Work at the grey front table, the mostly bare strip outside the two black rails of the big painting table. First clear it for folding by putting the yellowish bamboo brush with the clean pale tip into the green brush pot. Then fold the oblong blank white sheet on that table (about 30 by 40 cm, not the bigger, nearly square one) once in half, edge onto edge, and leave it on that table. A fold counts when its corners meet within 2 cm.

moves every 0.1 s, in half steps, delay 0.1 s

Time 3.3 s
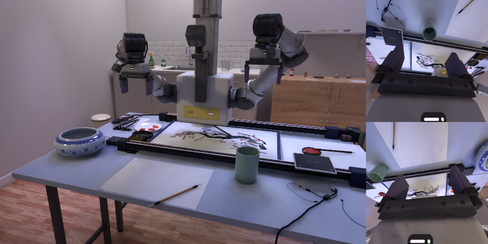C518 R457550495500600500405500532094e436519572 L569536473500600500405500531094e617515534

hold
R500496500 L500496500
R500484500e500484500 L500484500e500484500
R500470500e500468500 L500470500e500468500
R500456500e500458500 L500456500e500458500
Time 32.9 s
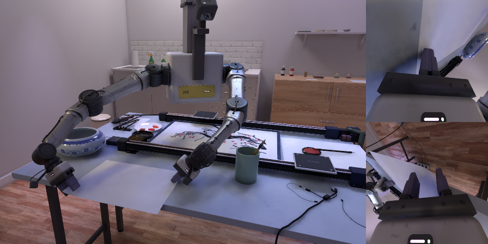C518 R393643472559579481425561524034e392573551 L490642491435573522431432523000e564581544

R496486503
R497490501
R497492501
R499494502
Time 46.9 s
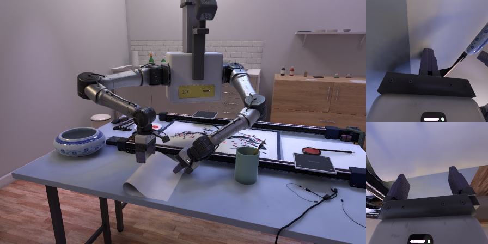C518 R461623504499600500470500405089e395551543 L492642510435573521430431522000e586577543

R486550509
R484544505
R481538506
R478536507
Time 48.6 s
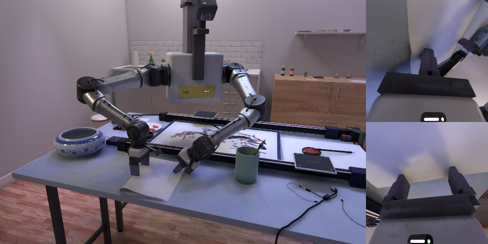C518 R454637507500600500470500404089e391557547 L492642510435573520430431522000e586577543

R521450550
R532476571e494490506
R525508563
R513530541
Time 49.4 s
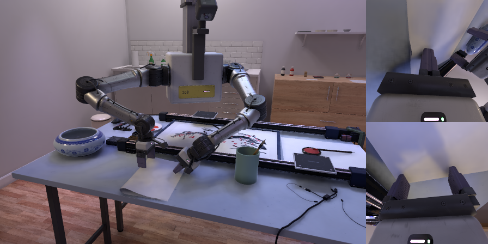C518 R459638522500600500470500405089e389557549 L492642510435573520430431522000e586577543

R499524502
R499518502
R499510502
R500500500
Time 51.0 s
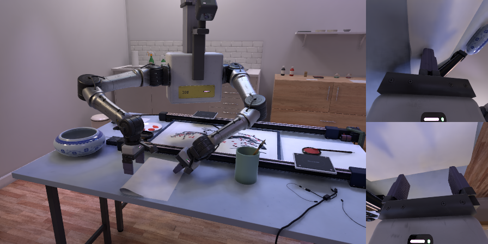C518 R450629490500600500470501404089e394554543 L492642510435573520430431522000e586577543

R491552495e512516490
R492550503e507514495
R495540504e507514495
R496530503
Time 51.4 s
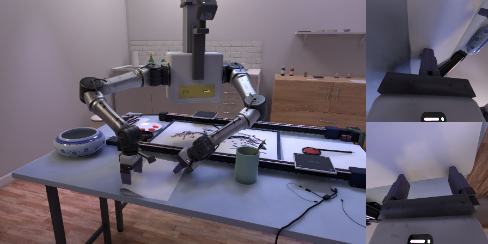C518 R448639488500600500470500404089e397557541 L492642510435573521430431522000e586577543

R499522502
R499518502
R500510500
hold
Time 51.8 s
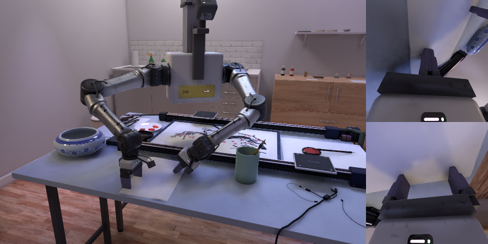C518 R448643488500600500470500404088e398559541 L492642510435573520430431522000e586577543

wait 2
R501500503 L501504503
R501484503 L501490503
R499464502 L502472501
R497448501 L503452499
R493440501 L506444497500500500538e516458491
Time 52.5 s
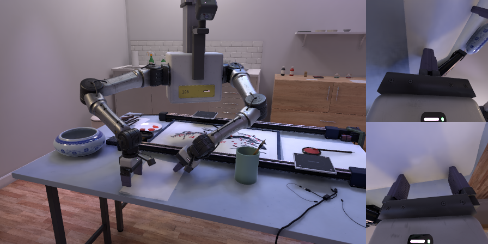C518 R448639489500600500470500404089e397558541 L492639511435573520430432522000e586575543

R483432502 L517436493e525448491
R471426507 L527430492
R461422513e465466536 L532424490500500500500
R456422515 L532426490
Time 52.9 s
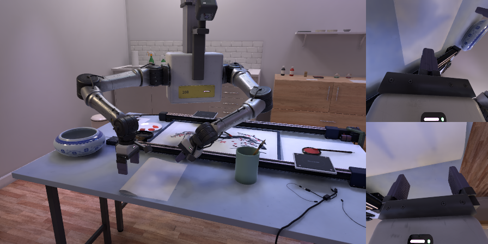C518 R445625490500600500470500404089e391553546 L496626510435573520430432522003e592565541

R462436512 L527442492
R473458508 L519462494
R486480504 L510480498
hold
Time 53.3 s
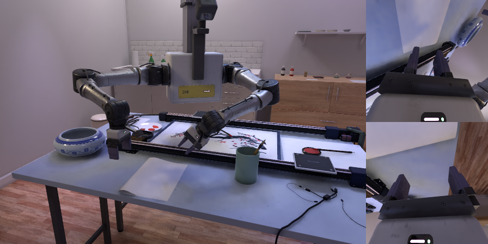C518 R437611492500600500470500404089e385548553 L501613508435573520430432522038e598558541

hold
R500500500
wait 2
L498502499
hold
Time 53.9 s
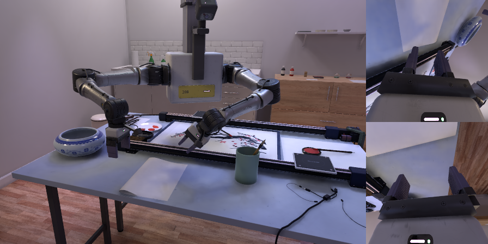C518 R436611492500600500470500404089e385547554 L502612508435573520430432522038e599558541

hold
hold
hold
hold
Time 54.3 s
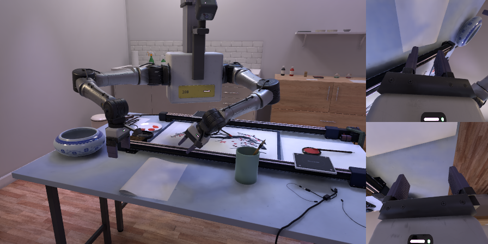C518 R436611492500600500470500404089e385547554 L501612508435573520430432522038e598558541

hold
hold
hold
hold
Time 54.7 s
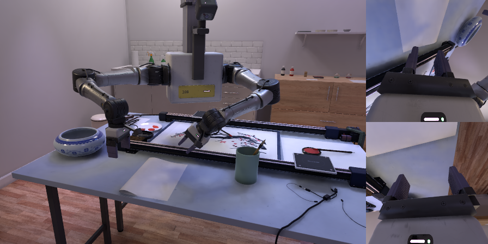C518 R436611492500600500470500404089e385547554 L501612508435573520430432522038e598558541

done
